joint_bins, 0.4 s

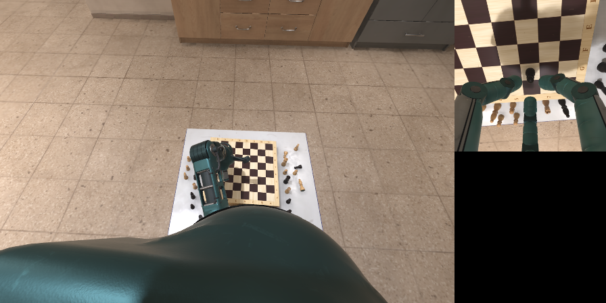R joints -34 8 102 -31 -85 -131, 426 167 511, -1 0 -100, -95 33 1, 26, tips 0 -21 153, 19 11 153, -18 10 153. Torso joints 385. Camera 94 23 1264, 48 17 -86, 34 -94 0

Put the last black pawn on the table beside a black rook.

128 127 122 127 133 132 44 128 128 128 128 128 128 128 128 128 128
